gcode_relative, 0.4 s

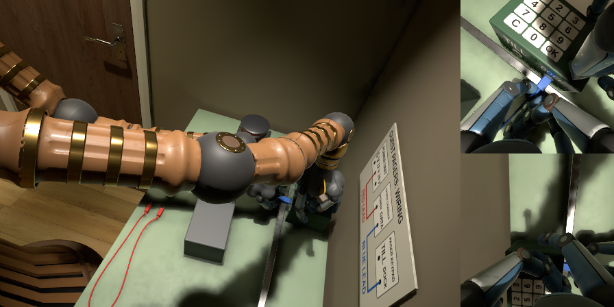R 848 -373 85, -13 -24 -96, -1 97 -24, 0, tips 0 35 115, 15 0 179, 0 -7 140, -96 -8 178. L 829 -263 43, 52 -19 -83, 48 -74 47, 0, tips 0 -35 115, 12 -1 178, 0 7 139, -8 -2 176. Base. Camera 318 -643 832, 42 55 -72, 86 -49 13

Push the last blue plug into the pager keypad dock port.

T1 G91 G1 X-2.3 Y3.1 Z1.1 A1.3 B1.1 C-0.2 S0.0
T1 M100 (thumb) 0.0 -0.3 1.6
T1 M100 (ring) -0.9 -1.1 0.6
